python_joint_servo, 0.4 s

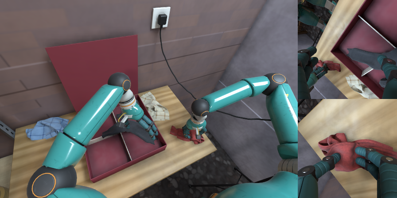R joints 133 61 -98 119 102 -81 21, 422 -139 766, -9 -17 -98, 46 87 -19, 28, tips 0 -22 144, 12 23 146, -12 24 146. L joints 121 67 -66 92 122 -101 -85, 486 144 906, -31 -22 -93, 76 54 -38, 120, tips 0 70 145, 12 -68 146, -12 -68 146. Torso joints 299. Base. Camera 224 278 1447, 56 -34 -75, -43 -90 8
right.servo_j([2.318, 1.068, -1.717, 2.083, 1.783, -1.420, 0.359])
right.gripper.move(0.028)
right.move_thumb(0.000, -0.022, 0.144)
right.move_index(0.012, 0.023, 0.146)
right.move_middle(-0.012, 0.024, 0.146)
left.servo_j([2.111, 1.167, -1.150, 1.611, 2.132, -1.765, -1.491])
left.gripper.move(0.120)
left.move_thumb(0.000, 0.070, 0.145)
left.move_index(0.012, -0.068, 0.146)
left.move_middle(-0.012, -0.068, 0.146)
torso.move(0.299)
base.move(0.000, 0.000, 0.000)

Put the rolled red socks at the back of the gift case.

right.servo_j([2.321, 1.054, -1.728, 2.068, 1.805, -1.459, 0.352])
right.gripper.move(0.010)
right.move_thumb(0.000, -0.012, 0.142)
right.move_index(0.012, 0.015, 0.144)
right.move_middle(-0.012, 0.015, 0.144)
left.move_thumb(0.000, 0.069, 0.145)
left.move_index(0.012, -0.067, 0.147)
left.move_middle(-0.012, -0.067, 0.147)
